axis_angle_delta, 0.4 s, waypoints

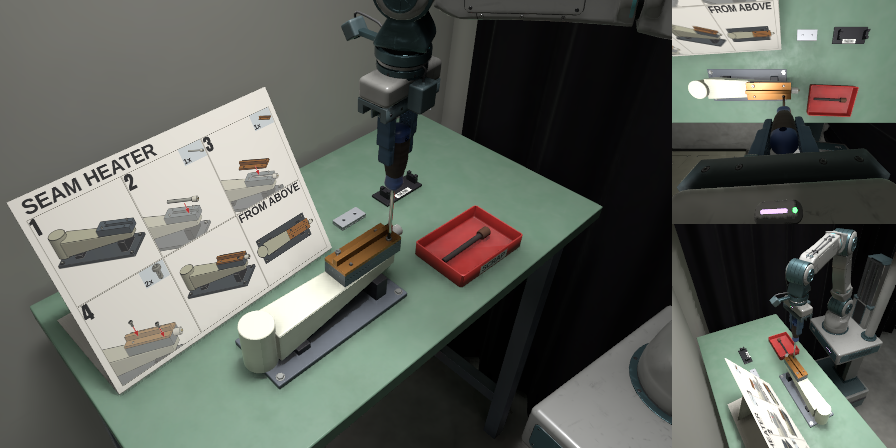R 453 258 273, 1 0 -100, 21 -98 0, 31. Camera -62 712 730, 62 -43 -66, -57 -82 -1

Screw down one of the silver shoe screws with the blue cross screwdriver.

position: -0.1 0.1 -0.4; rotation: 0.00 0.00 -1.00 56.5; gripper: 2.1
